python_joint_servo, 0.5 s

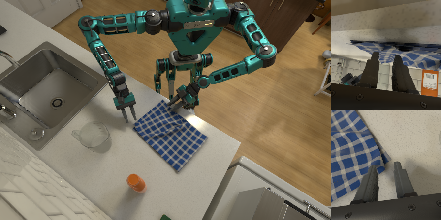R joints 75 95 -89 118 71 -36 -160, 449 -405 47, 65 14 -75, 20 -98 -1, 30. L joints 94 6 -115 99 -138 20 -122, 412 -190 36, 23 -77 -59, 96 28 0, 26. Torso joints 212. Camera 865 -345 933, -44 12 -89, 19 98 4
right.servo_j([1.304, 1.657, -1.556, 2.059, 1.237, -0.634, -2.787])
right.gripper.move(0.030)
left.servo_j([1.637, 0.104, -2.000, 1.723, -2.412, 0.344, -2.134])
left.gripper.move(0.026)
torso.move(0.212)

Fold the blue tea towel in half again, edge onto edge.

left.servo_j([1.594, 0.078, -1.997, 1.674, -2.432, 0.334, -2.138])
